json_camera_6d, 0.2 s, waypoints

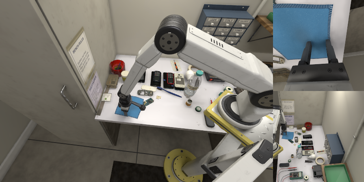R -58 120 748, 0 61 79, -22 77 -60, 34. Camera 679, 0 -61 -79
{"arm": {"position": [-0.058, 0.120, 0.748], "rotation": [0.976, 0.174, -0.133, -0.219, 0.770, -0.600], "gripper": 0.034}}

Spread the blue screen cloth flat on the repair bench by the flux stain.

{"arm": {"position": [-0.056, 0.123, 0.752], "rotation": [0.976, 0.170, -0.138, -0.219, 0.770, -0.599], "gripper": 0.036}}
